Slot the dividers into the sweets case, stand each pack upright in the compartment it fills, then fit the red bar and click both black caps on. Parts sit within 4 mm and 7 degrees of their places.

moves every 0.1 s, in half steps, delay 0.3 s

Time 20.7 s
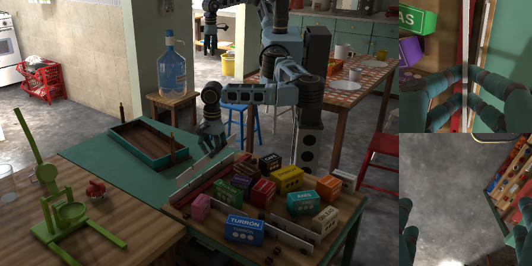C527 R513623722500600500482500402112t519434631i519566631m481566631r481434631e581562756 L502664534500600500414500552000t519507630i519492631m481492631r481507631e574606518

L415462624501448503500
L413462623502448501500
L413464623499448502500
L412468625500448500500e373480571
L412478625501448503500e377476586
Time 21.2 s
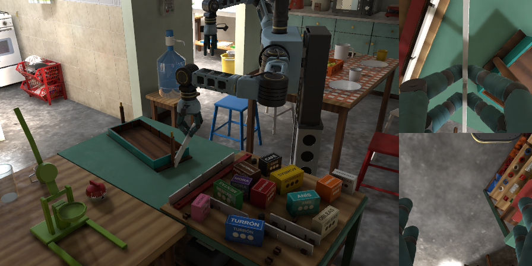C527 R512623722500600500482500402112t519434631i519566631m481566631r481434631e581562756 L482656561500600500401500514000t519507630i519492631m481492631r481507631e544604522

L410486624501448503500e388478595
L411492623501448503500e397490605
L415494620501448503500e409490613
L422502608501452503500e425494611
L433514593500460504500e442502601
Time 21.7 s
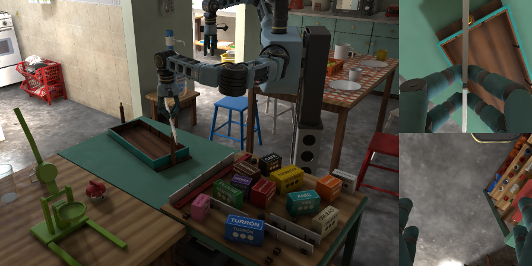C527 R512623723500600500482500402112t519434631i519566631m481566631r481434631e582563756 L459651591501600500404501471000t519507630i519492631m481492631r481507631e517600541

L446540573500468504500
L458568556500476504500
L470590539501480503500
L476594529501486503500
L484582517501490503500
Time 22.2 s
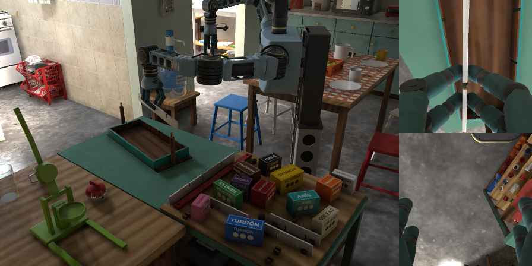C527 R513623723500600500482500402112t519434631i519566631m481566631r481434631e582563756 L445655610501600500416501446000t519507630i519492631m481492631r481507631e503602562

L490562509
L496536500t500481490i500531479
hold
L502504496
hold
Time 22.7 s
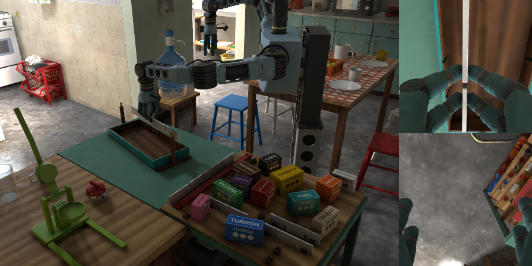C527 R512623723500600500482500402112t519434631i519566631m481566631r481434631e582563756 L441673616501600500421501438000t519507630i519492631m481492631r481507631e501609569

hold
hold
hold
hold
L503498497
hold
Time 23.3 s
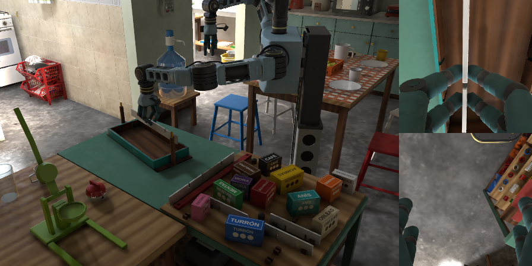C527 R513623723500600500482500402112t519434631i519566631m481566631r481434631e582563756 L441673616500600500421500439000t519507630i519492631m481492631r481507631e501609569

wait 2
L499510497497496497500
L497522497496494494500
L499530497496496494500
L501530498
L503524499
L503518499
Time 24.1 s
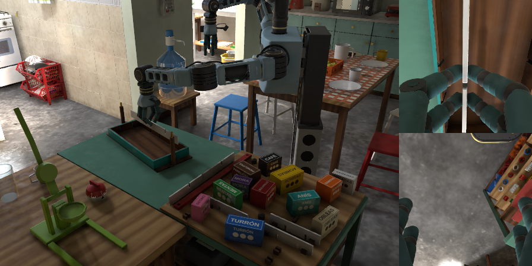C527 R513623723500600500482500402112t519434631i519566631m481566631r481434631e582563756 L440676615503600499422501437000t519507630i519492631m481492631r481507631e501610572

hold
L504504502
L504500502498502499500
L505500502
L505500502500504500500
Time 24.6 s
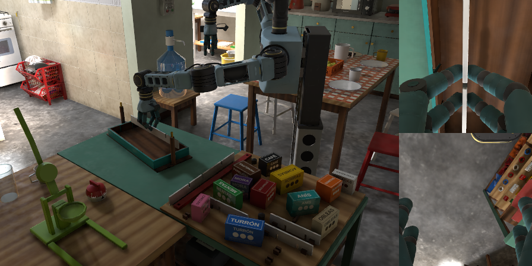C527 R513623723500600500482500402112t519434631i519566631m481566631r481434631e582563756 L440680615503600498423501437000t519507630i519492631m481492631r481507630e501612573

L507500503
L507500503
L505500502500502500500
L502504501498500499500
L500510500498498499500
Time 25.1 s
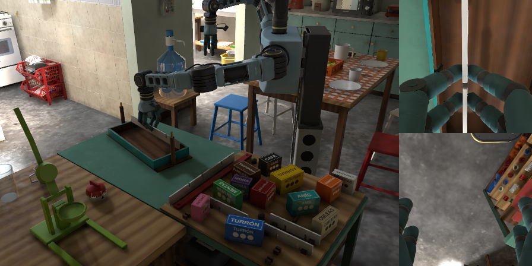C527 R513623723500600500482500402112t519434631i519566631m481566631r481434631e582563756 L441680616503600498421501438000t519507630i519492631m481492630r481507630e501612572

L498514499t500482490i500531478r500470479
L498514499502498501500
L499508497502500501500
L500502496
hold
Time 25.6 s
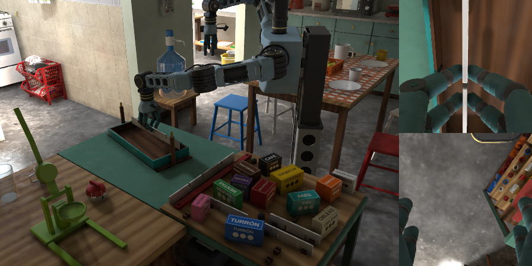C527 R513623723500600500482500402112t519434631i519566631m481566631r481434631e582563756 L441683616503600497422501437000t519507630i519492631m481492630r481507630e501613574

L500498496501502503500
L500498496
L500498496
L500496496502502501500
L498496495
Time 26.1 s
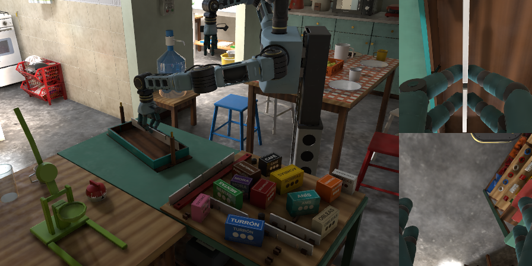C527 R513623723500600500482500402112t519434631i519566631m481566631r481434631e582563756 L440683616503600498422501438000t519507630i519492630m481492630r481507630e501613574

L500498496502502501500
L502500496
L503504497503498503500
L507508499
L507506499503498503500
